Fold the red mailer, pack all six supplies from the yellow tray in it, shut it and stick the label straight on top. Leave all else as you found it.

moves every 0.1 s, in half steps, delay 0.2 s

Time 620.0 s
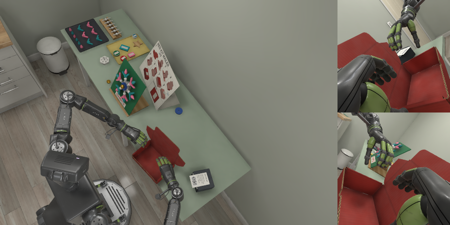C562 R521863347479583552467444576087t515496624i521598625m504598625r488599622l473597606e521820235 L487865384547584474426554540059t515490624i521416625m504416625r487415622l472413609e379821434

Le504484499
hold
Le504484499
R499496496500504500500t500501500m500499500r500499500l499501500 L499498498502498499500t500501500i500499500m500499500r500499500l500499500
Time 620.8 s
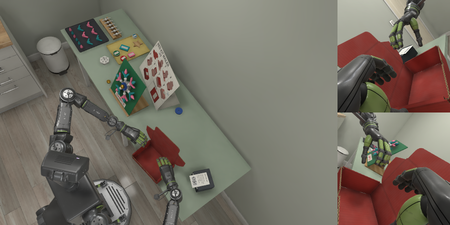C562 R521863346482582554474443578086t515497624i521598625m504597625r488598622l472598606e520820233 L487865384549584476425554537061t515491624i521416625m504415625r487415622l472412609e380814433

R502494486501530502500m500499500 L496492501499478496500t500501500
R505496487498530501500i500498500l500499501 L495492503498478497500t500502500i500498500m500498500r500498500l500499500
R504494485496530501500t500506501i500496501m500498500r500499500 L493492510499478498500e497494500
R503494483493530500500t500501500i500498500m500499500 L491492519500478500500t500502500i500498500m500498500r500498500l500495498e490500500
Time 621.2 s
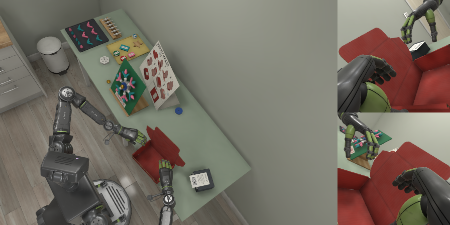C562 R523862343494581559493441580083t515498625i521595625m504597625r488596622l472597606e516820225 L486864384555582484421557523064t515493624i521414625m504413625r487413622l473414610e381808432

R504492485494530499500t500505500i500497500m500498500r500499500 L490490531500478503500e483498497
R504494485496532501500t500497499i500501500m499500500r500498500l501499501 L489492540499478506500t500503500i500497500m500498500r501498500l500496499e478494496
R506494484494532502500t500504500i500498500m500497500 L487490544502478506500t500502500i500498500m500498500e475494496
R506496484493530500500t499500500i500500501m500499500l500498501e495466503 L482492544502478506500t500503500i500497500m500497500r500497500l499495498e473496497
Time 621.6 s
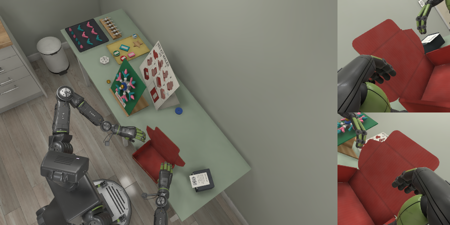C562 R524861340507583556512444582077t515502625i521592625m504595625r488595622l472596606e513810222 L485862390556583493418556509068t515495624i521411625m504411625r487411622l474412609e378807432

R507496485493530500500t500501500i500501500m500498500e498486501 L482494547500478507500e473498497
R507498485493530500500t500499500i500501500r500499500e500490503 L484494546500480507500t500502500m500498500r500498500e473500497
R506498488494524499500e499490506 L485494538502484506500e478502496
R501496492496516501500e501494504 L489492525501488504500l500501500e485500496
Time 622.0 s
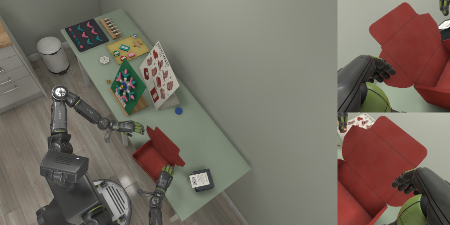C562 R527860336518585549532448579076t515502625i521593626m504593625r488594622l472594607e512803223 L482861400552585502415552495074t515498624i521408625m504408625r487408622l472407607e372806431

R499494496 L493494510
L497496502l500501501
hold
hold
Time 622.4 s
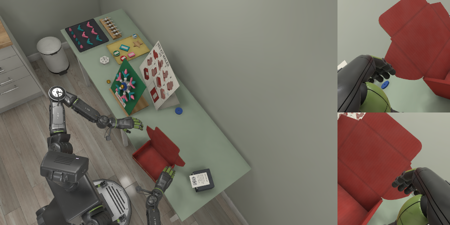C562 R528860335523587545540450577076t515501625i521592626m504593625r488593622l472594607e512802224 L480860405550587505414550489076t515499624i521408625m504408625r488408622l472407607e369807431

Ll500499500
hold
L498496497
L499496496
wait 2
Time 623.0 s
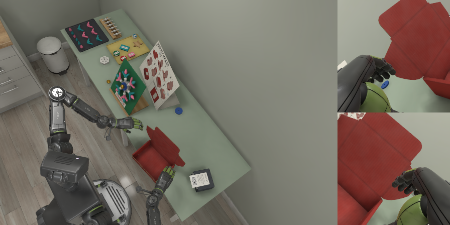C562 R528860335523587545539450577076t515501625i521592626m504593625r488593622l472594607e512802224 L480860405550587505414550490076t515499624i521408625m504408625r488408622l473407608e369806431

hold
B498504500
B493515500
B486529501
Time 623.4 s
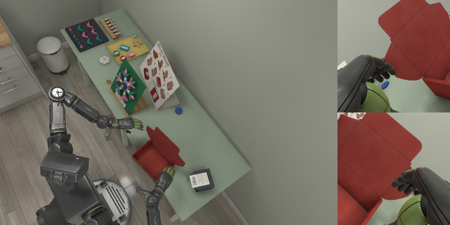C562 R528860335523586545539450577076t515501625i521592626m504593625r488593622l472594607e512802224 L480860405550587505414550490076t515499624i521408625m504408625r488408622l473407608e369806431

B479541501
B476548501
B475550501
R502500499500502500500 B477546501
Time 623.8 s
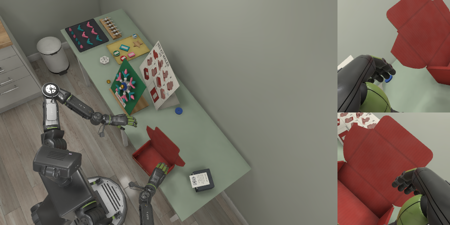C562 R515860342522586545539450577076t515501625i521592626m504593625r488593622l472594607e502801230 L467860412549587506414550490076t515499624i521408625m504408625r488408622l473407608e357807436

B481538500
B487526500
B494512500
B499504500
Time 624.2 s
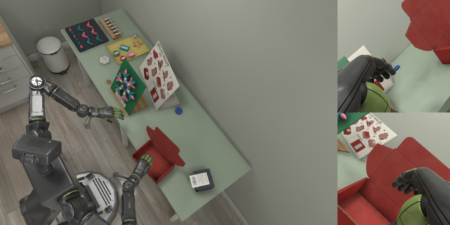C562 R495860353523587544539450577076t515501625i521592626m504593625r488593622l472594607e482802241 L447860423550586505414550489076t515499624i521408625m504408625r488408622l473407608e338806447

B501506500
B501513500
B500519500
B500526500
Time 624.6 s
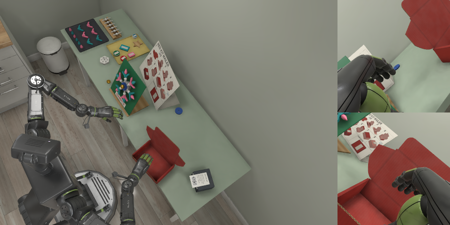C562 R495860354523586545540450577076t515501625i521592626m504593625r488593622l472594607e478802243 L446860423549587506414550490076t515499624i521408625m504408625r488408622l473407608e335806450

B500531500
B500536500
B500541500
B500546500
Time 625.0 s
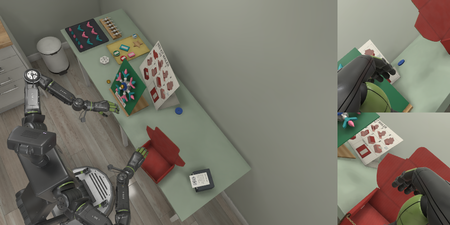C562 R486860365523587545539450577076t515501625i521592626m504593625r488593622l472594607e473801252 L438860434550587506414550489076t515499624i521408625m504408625r488408622l473407608e328807458

B500550500
B500553500
B500557500
B500560500
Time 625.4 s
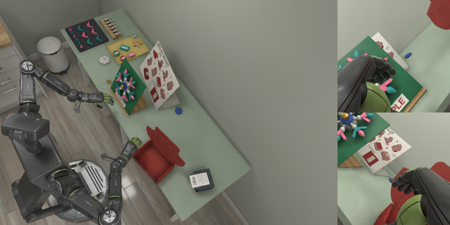C562 R475860381523586545540450577076t515501625i521592626m504593625r488593622l472594607e462802268 L427860451549587506414550489076t515499624i521408625m504408625r488408622l473407608e317806474

B500562500
B500564500
B500566500
B500567500
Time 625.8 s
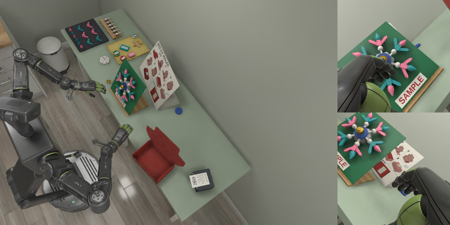C562 R460860403523587545540450577076t515501625i521592626m504593625r488593622l472594607e447802289 L412860472550587506414550489076t515499624i521408625m504408625r488408622l473407608e303806495

B500568500
B500568500
B500567500
B500565500
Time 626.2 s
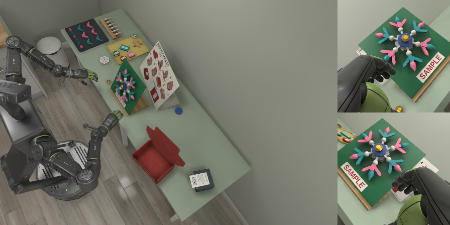C562 R443860427523587545540450577076t515501625i521592626m504593625r488593622l472594607e430802312 L395860496550587506414550489076t515499624i521408625m504408625r488408622l473407608e286806519

B500564500
B500562500
B500560500
B500557500
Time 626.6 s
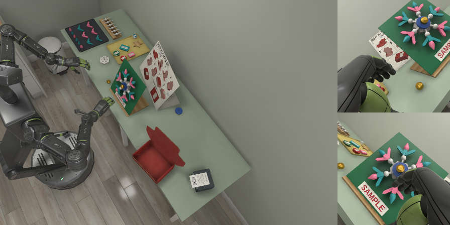C562 R426860450523587545540450577076t515501625i521592626m504593625r488593622l472594607e413802336 L378860520550587506414550489076t515499624i521408625m504408625r488408622l473407608e269806542

B500554500
B500549500
B500544500
B500540500
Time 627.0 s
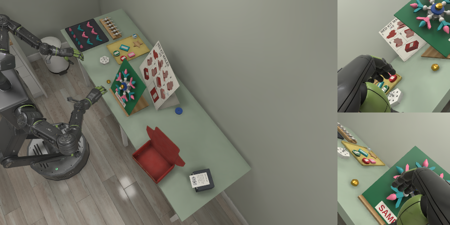C562 R412860470523587545540450577076t515501625i521592626m504593625r488593622l472594607e399802356 L364860540550587505414550489076t515499624i521408625m504408625r488408622l473407608e255806562

B500536500
B500530500
B500524500
B500519500
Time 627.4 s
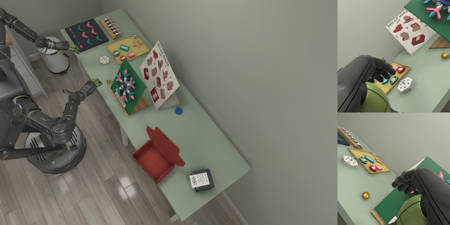C562 R403860484523587545540450577076t515501625i521592626m504593625r488593622l472594607e389802371 L355860553550587505414550489076t515499624i521408625m504408625r488408622l473407608e245806577

B500513500
B500507500
hold
hold
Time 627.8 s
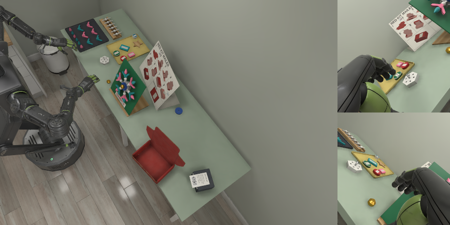C562 R398860490523587545540450577076t515501625i521592626m504593625r488593622l472594607e384802378 L350860559550587505414550489076t515499624i521408625m504408625r488408622l473407608e240806584

hold
hold
hold
hold
